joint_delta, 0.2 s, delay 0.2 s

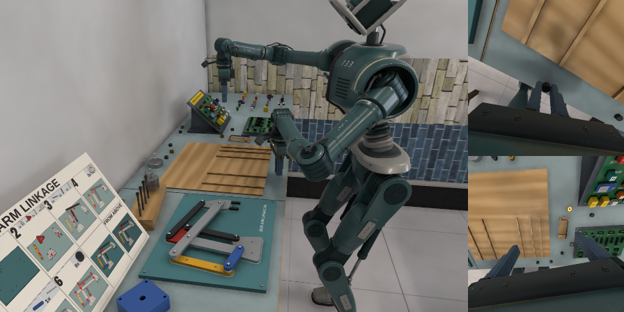R joints 89 43 -76 80 -93 103 -143, 537 -266 240, 0 0 -100, 0 -100 0, 110. L joints 53 30 -77 118 -122 98 -91, 334 72 44, 1 -1 -100, 13 -99 1, 17. Torso joints 428. Base. Camera 496 1253 652, 0 -91 -42, -100 0 -1

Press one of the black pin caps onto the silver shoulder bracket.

L503622565506551487531491 B500500500
